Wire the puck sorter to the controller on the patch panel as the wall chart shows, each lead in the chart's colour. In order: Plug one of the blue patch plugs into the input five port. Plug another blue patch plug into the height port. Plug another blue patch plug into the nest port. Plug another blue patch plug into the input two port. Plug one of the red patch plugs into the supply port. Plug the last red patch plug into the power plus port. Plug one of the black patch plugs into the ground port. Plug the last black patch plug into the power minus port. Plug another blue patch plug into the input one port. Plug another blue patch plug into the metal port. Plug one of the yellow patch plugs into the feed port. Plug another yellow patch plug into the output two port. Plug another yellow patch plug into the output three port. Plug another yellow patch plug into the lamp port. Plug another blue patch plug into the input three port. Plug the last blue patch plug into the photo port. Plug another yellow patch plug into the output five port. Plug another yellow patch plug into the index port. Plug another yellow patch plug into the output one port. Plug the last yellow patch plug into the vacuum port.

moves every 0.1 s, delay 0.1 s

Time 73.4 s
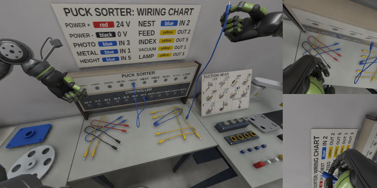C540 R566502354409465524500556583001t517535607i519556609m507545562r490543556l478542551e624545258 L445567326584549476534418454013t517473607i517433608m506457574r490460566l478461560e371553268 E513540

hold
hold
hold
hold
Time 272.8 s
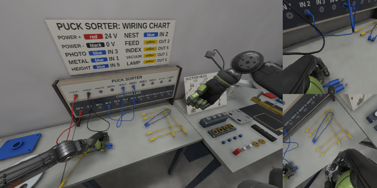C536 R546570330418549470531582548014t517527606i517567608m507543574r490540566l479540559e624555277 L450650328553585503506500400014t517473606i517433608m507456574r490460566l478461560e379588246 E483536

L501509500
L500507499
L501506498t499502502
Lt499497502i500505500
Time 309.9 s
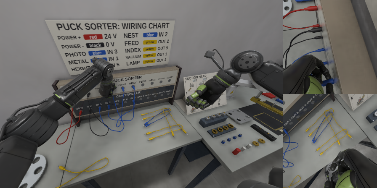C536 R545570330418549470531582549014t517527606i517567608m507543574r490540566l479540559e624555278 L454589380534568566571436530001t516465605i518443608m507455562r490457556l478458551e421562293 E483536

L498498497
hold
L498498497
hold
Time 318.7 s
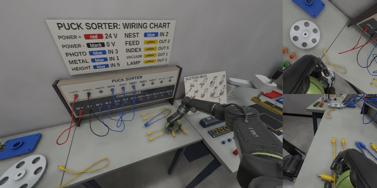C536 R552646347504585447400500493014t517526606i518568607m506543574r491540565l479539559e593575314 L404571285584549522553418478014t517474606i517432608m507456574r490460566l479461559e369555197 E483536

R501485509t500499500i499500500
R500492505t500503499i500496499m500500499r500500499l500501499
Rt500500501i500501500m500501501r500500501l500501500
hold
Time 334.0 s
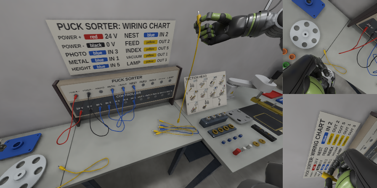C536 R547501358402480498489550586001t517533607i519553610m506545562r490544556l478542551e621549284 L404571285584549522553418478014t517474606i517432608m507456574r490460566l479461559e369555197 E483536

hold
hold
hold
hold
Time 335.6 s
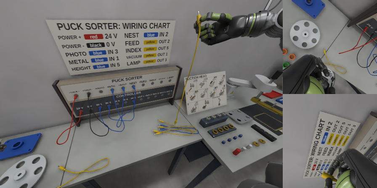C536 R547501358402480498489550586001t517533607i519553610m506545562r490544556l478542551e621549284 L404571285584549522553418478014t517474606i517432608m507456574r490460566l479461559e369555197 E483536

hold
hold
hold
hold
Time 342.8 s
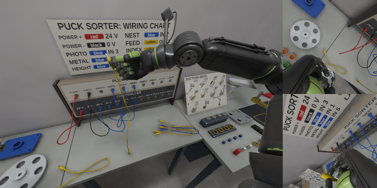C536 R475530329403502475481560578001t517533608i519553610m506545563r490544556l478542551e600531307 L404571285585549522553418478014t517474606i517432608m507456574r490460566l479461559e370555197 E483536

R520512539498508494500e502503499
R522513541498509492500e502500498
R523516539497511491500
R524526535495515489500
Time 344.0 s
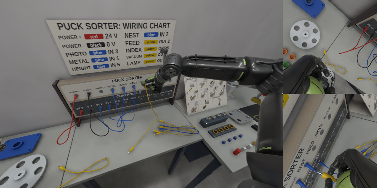C536 R505579371423556530563567538001t517533608i519553609m506545563r490544556l478542551e591531313 L404571285584549522553418478014t517474606i517432608m507456574r490460566l479461559e369555197 E483536

R506527525492510493500e475503516
R497515525496505497500
R492507524499502499500t501515492i505480483
R492502518t501517491i505479482
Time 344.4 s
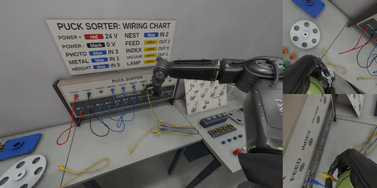C536 R506590382432565533573564523001t517533608i519553609m506545563r490544556l478542551e581533318 L404571285584549522553418478014t517474606i517432608m507456574r490460566l479461559e369555196 E483536

R494500512t500512494i504482485
R498499505t500507496i503486488m500500499
R501499501t500506497i503487490
hold
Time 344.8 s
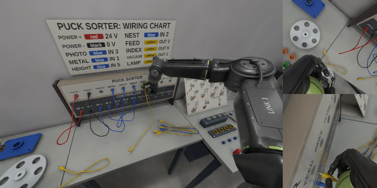C536 R504590386432565534573564523001t517533608i519553609m506545562r490544556l478542551e579534320 L404571284585549522553418478014t517474606i517432608m507456574r490460566l479461559e370554196 E483536

hold
hold
hold
R502499500
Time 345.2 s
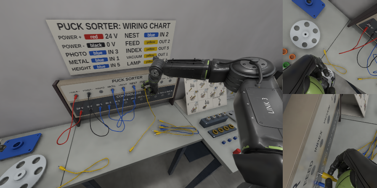C536 R504590386432565534573564523001t517533608i519553609m506545562r490544556l478542551e579534320 L404571285585549522553418478014t517474606i517432608m507456574r490460566l479461559e369554196 E483536

hold
hold
hold
hold
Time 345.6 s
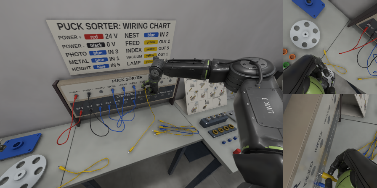C536 R504590387432565534573564523001t517533608i519553609m506545562r490544556l478542551e579534320 L404571285585549522553418478014t517474606i517432608m507456574r490460566l479461559e369554196 E483536

hold
R501498502
R500498504
R500499505
R500500505
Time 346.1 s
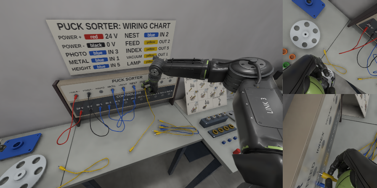C536 R504590388432565534573564523001t517533608i519553609m506545562r490544556l478542551e578534320 L404571285584549522553418478014t517474606i517432608m507456574r490460566l479461559e370554196 E483536

R500498504500501500500
R501495504
R503495504499501500500
R503495504t500509495i503485488m500500501
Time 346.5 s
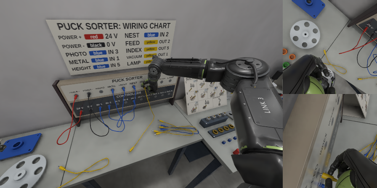C536 R504590390433566534574564522002t517532608i519553609m506545562r490544556l478542551e576534321 L404571285585549522553418478014t517474606i517432608m507456574r490460566l479461559e369554197 E483536

R502497503500501500500t501511494i504484487
Rt501513493i504482485
Rt502515492i504481484
Rt502516490i505480482
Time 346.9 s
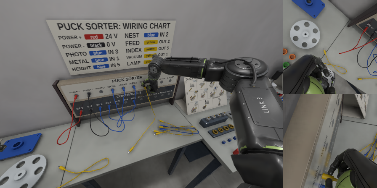C536 R504590391433566534574564521001t516533608i519553609m506545563r490544556l478542551e576534321 L404571285585549522553418478014t517474606i517432608m507456574r490460566l479461559e369555197 E483536

Rt502517490i505479482
hold
hold
hold
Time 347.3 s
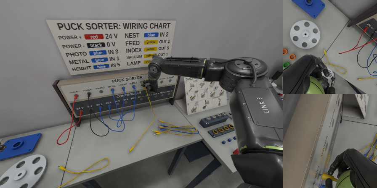C536 R504590391433566534574564521001t516533608i519553610m506545563r490544556l478542551e576534321 L404571285585549522553418478014t517474606i517432608m507456574r490460566l479461559e369555197 E483536

R500497504500501500500
R499496507
R499496509500501500500
R498496510
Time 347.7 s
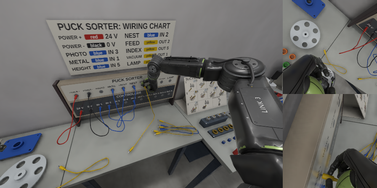C536 R503589393434567534574564520001t515533608i519553610m506545563r490544556l478542551e574534323 L404571285584549522553418477014t517474606i517432608m507456574r490460566l479461559e369555197 E483536

R498497509
R498499506
R500499507
R500499508
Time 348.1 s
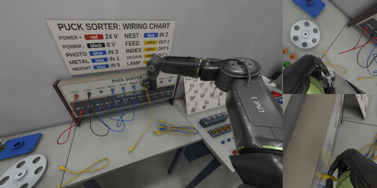C536 R503589394434567534574564520001t515533608i519554610m506545563r490544556l478542551e572535323 L404571285584549522553418477014t517474606i517432608m507456574r490460566l479461559e369555198 E483536

R500498509
R499497510
Rt505518488i505480484
R499499508
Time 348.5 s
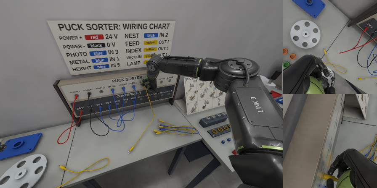C536 R503589395434567534575564520001t514533607i519554610m506545563r490544556l478542551e572535324 L404571285584549522553418477014t517474606i517432608m507456574r490460566l479461559e369555198 E483536

R501499504e500497499
R502499500e503497498
R502499499500500501500e503497498
hold
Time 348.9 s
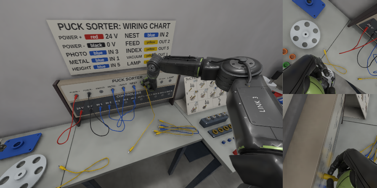C536 R503589393433566534574564520001t514534607i518554610m506545563r490544556l478542551e573534322 L404571285585549522553418478014t517474606i517432608m507456574r490460566l479461559e369555197 E483536

hold
hold
hold
hold
hold
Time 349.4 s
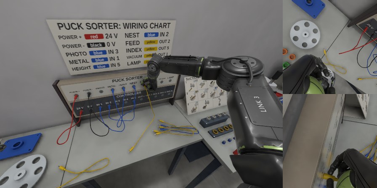C536 R503589393433566534574564520001t514534607i518554610m506545563r490544556l478542551e573533322 L404571285585549522553418478014t517474606i517432608m507456574r490460566l479461559e370555197 E483536

R501499501t504513493i504483488
Rt501505498i501494497
Rt500499500i500501500
Rt500496500i500503500
Rt500494500i499505500
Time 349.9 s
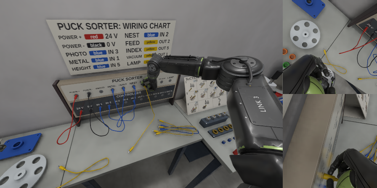C536 R503588394433566535574564520003t514532607i518555610m506545563r490544556l478542551e573533322 L404571285585549522553418478014t517474606i517432608m507456574r490460566l479461559e369555197 E483536

R501500500t500488500i498516498m500499505r500498504l500498504
Rt502492500i499512497m500499506l500499503
Rt503499499i500507498m500500506r500498507l501498506
R502498498m500500506r500499504
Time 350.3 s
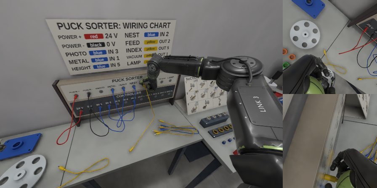C536 R503589394433566534574564520018t515523607i517568608m506544568r490541560l478540554e573533322 L404571284585549522553418478014t517474606i517432608m507456574r490460566l479461559e370555196 E483536

R504497498i500499500m500500505l500500503
R506495497t501500500i500501500m500499504r500500502l500500502
R509491493500500499500r500500502l500500502
R513486487501500497500t500498500i499502500m500500501r500500502
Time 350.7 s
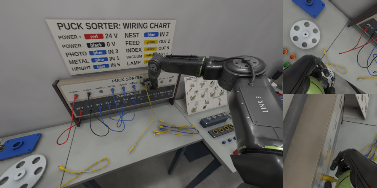C536 R505587392434566534574564520016t517525607i517569608m506543573r490541564l478540558e575532321 L404571284585549522553418478014t517474606i517432608m507456574r490460566l479461559e370555196 E483536

R517480478501498496500r500500502
R519473471502496495500t500498500i500502500
R518466466502491493500r500499501l501499501
R514459463503485493500e523483480
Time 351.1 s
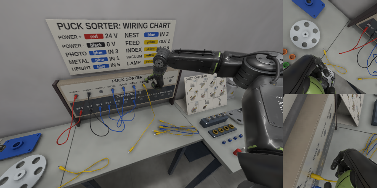C536 R512576381437570532577557527019t517523606i517571608m506544574r490541566l478539559e585527315 L404571284585549522553418478014t517474606i517432608m507456574r490460566l479461559e369554196 E483536

R510452464503479493500e521483479 L501499499
R508448465503475493500t500501500i500499500e519486480
R503455467504472493500e516491483
R497467469505470494500e513496487
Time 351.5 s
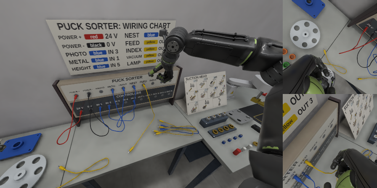C536 R515557366436576515568547555018t517524607i517570608m506544574r490540566l479539560e593521306 L404571285585549522553418478014t517474606i517432608m507456574r490460566l479461559e369555197 E483536

R489487470507468494500e511503493
R480505471508466495500i500499500e507507499
R472520473509464496500t500502499i500497499m500500499r500500499l500501499e504511504
R467528474509464497500t499500500i500499500m500500501r500501500l500501500e500513508
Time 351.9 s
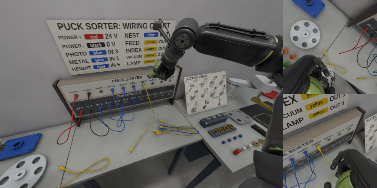C536 R507558353441580492536534587017t517524606i517569608m506544574r490540566l479539560e596524305 L404571285584549522553418478014t517474606i517432608m507456574r490460566l479461559e369555197 E483536

R466532474510464498500t500502499i500497499m500500499l500500499e499516510
R468534474510464500500t500499500i500499500m500500501r500500501l500500501e498517510
R472537475510466502500t500501500i499500500e499519510
R477541477509469503500t500499500i500501500
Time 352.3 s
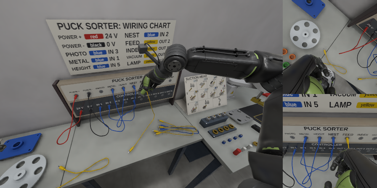C536 R493572342451584476486520597015t517525606i517567608m506543574r490540566l479539560e596530309 L404571285585549522553418478014t517474606i517432608m507456574r490460566l479461559e369555197 E483536

R485548480507473503500t500501500
R493556483505478503500t500500501i500499500
R499561487504482503500t500503500i500497499m500500499r500500499l500500499e503529506
R502564489504483503500t500501500i500499500m500500499e502528505
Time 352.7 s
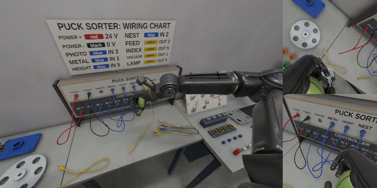C536 R489596334458585467453511588014t517526607i517567607m506544574r490540566l479539560e596542313 L404571285584549522553418478014t517474606i517432608m507456574r490460566l479461559e369555197 E483536

R502564490504484503500m500500501e499530506
R502564490504485503500m500500501e496530507
R501563489503485503500r500500501e493528508
R501560488503486503500e489527508
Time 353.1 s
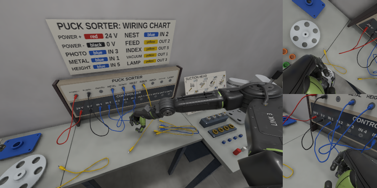C536 R489623330463585462433504574013t517527606i517567607m506543574r490540566l478539559e594555316 L404571285584549522553418478014t517474606i517432608m507456574r490460566l479461559e369555197 E483536

R500551488503489503500e488525507
R499539489502493502500e489519506
R499525492501497501500
R499514495
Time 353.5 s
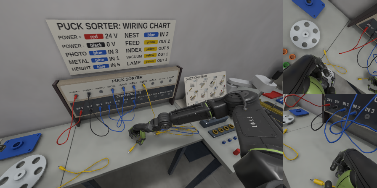C536 R489641325465585460425501566013t517527606i517567607m506543574r490540566l478539559e589563319 L404571284584549522553418478014t517474606i517432608m507456574r490460566l479461559e369555197 E483536

R500504498
R501501499500500500500
hold
hold
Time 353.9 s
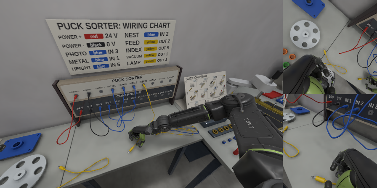C536 R489642325465585460425500566013t517527606i517567607m506543574r490540566l478539559e589564319 L404571285585549522553418478014t517474606i517432608m507456574r490460566l479461559e369555197 E483536

R499504498
R497509495
R494514492
R493517490
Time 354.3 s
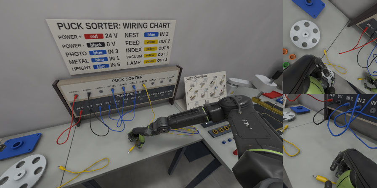C536 R487646323465585460425501566013t517527606i517567607m506543574r490540566l478539559e588569318 L404571285585549522553418478014t517474606i517432608m507456574r490460566l479461559e369555197 E483536

R494517492500499500500
R497515495
R499511497
R500507498
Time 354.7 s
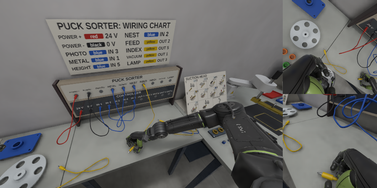C536 R485653321466585459424501565013t517527606i517567607m506543574r490540566l478539559e586576318 L404571285585549522553418478014t517474606i517432608m507456574r490460566l479461559e369555197 E483536

hold
hold
Rt500505501i500496501
hold
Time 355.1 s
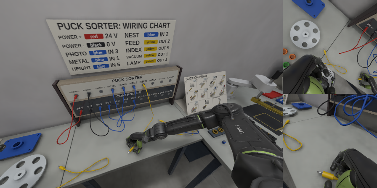C536 R485653321466585459424500565013t517527606i517566607m506543574r490540566l478539559e586576318 L404571285585549522553418478014t517474606i517432608m507456574r490460566l479461559e369555197 E483536

Ri500495500
Ri501495500
Ri501495500
R502500499t500502500i501495500
